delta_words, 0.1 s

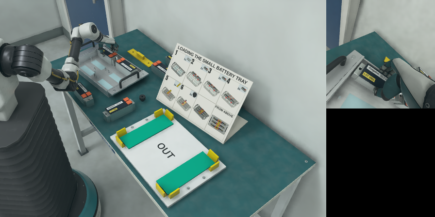R -328 1050 1546, -1 100 2, 71 -1 70, 43, tips 15 17 124, 21 74 126, 4 75 125, -13 74 122, -27 73 109. Base. Camera 1104, -1 70 72, 100 1 0

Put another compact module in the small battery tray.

R down 1 tipaway 0 open 2t500498500i500502500m500502500r500502500l500502500 B500500500
